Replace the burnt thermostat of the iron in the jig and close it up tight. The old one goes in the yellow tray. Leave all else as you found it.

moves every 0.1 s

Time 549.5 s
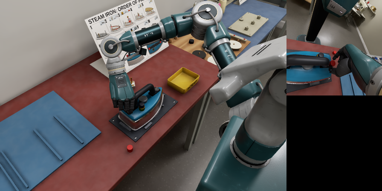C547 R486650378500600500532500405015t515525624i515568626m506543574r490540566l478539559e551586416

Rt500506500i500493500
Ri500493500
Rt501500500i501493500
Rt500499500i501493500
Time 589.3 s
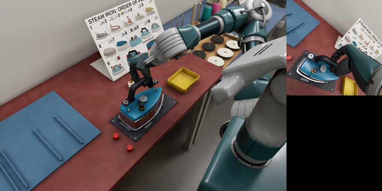C547 R497632394500600500428500569018t515528624i524560626m506561625r490542556l478542551e587583418

R478499506e483492498
R476500507
R475501507
R476501507
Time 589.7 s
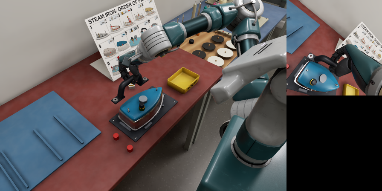C547 R486632397500600500428500569018t515528624i524560626m506561625r490542556l478542551e579580417

R476500507
R476500507
R476501507
R476502506t503518495r500501500
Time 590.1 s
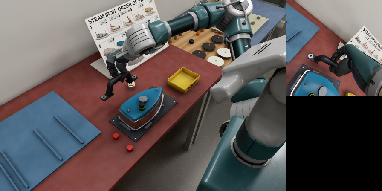C547 R476633401500600500428500569018t515528624i524560626m506561625r490542556l478542551e570579417

R477503506e481498496
R477505506
R478507505
R479510505
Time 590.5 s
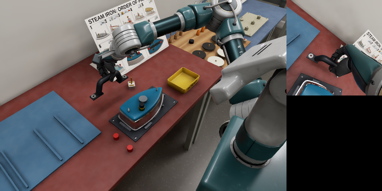C547 R465636404500600500428500569018t515528624i524560626m506561625r490543556l478542551e562579415

R480511506
R481513507
R482515506
R484518505
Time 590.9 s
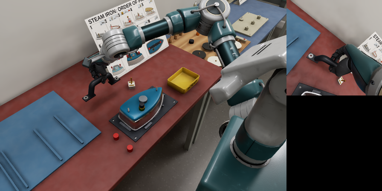C547 R457642408500600500428500569018t515528624i524560626m506561625r490543556l478542551e554582415

R486520504
R490522502
R494523501
R498521499
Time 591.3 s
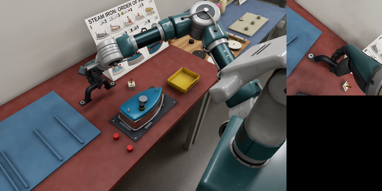C547 R452652409500600500428500569018t515528624i524560626m506561625r490543556l478542551e549586415

R500518499e495505500
R501515498
R501511498
R500508499500501500500
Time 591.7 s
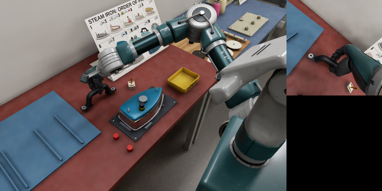C547 R452659409500600500428500569018t515528624i524560626m506561625r490543556l478542551e548588415

R500504500
R500502499
hold
hold
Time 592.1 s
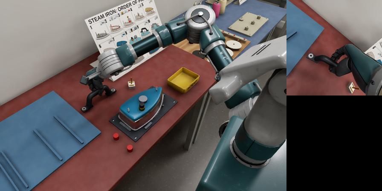C547 R452660409500600500428500570018t515528624i524560626m506561625r490543556l478542551e547589415

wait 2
R500500499
R500501499
R500501499
R501501499
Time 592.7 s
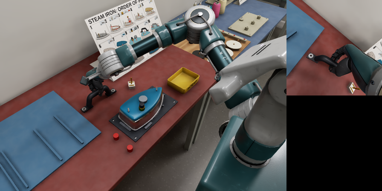C547 R452661409500600500428500570018t515528624i524560626m506561625r490543556l478542551e547589416

R501502499
R501502499
R500501499
R500501498
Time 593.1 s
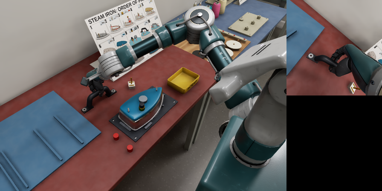C547 R452662410500600500429500570018t515528624i524560626m506561625r490543556l478542551e547590416

R500501498
R501501499
R501501499
R501502498
R500499499
